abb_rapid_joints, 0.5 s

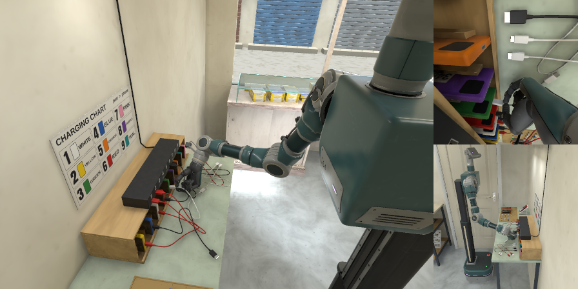R joints 10 24 18 65 65 -82 98, 516 -314 51, 58 80 -14, -19 -4 -98, 0, tips 17 40 106, 21 53 108, 6 44 66, -9 40 59, -21 40 53. Torso joints 904. Base. Camera 285 386 731, 8 -84 -54, -99 -12 3
MoveAbsJ [9.8,24.2,18.2,64.6,64.9,-82.2,98.3], vmax, fine, tool0;
g_MoveTo 0.0;
Set_thumb [17.4,40.3,105.9];
Set_index [21.1,52.6,107.7];
Set_middle [6.2,43.5,65.9];
Set_ring [-9.4,40.0,58.8];
Set_little [-21.2,39.5,53.3];
Set_torso [903.7];
Set_base [0.0,0.0,0.0];

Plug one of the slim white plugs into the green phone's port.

MoveAbsJ [9.4,24.9,18.8,64.5,65.6,-82.6,97.5], vmax, fine, tool0;
g_MoveTo 7.2;
Set_thumb [17.9,31.6,106.6];
Set_index [18.1,64.0,107.7];
Set_middle [6.2,43.3,74.7];
Set_ring [-10.4,41.1,64.7];
Set_little [-21.3,39.2,59.2];
Set_base [0.4,0.0,0.1];
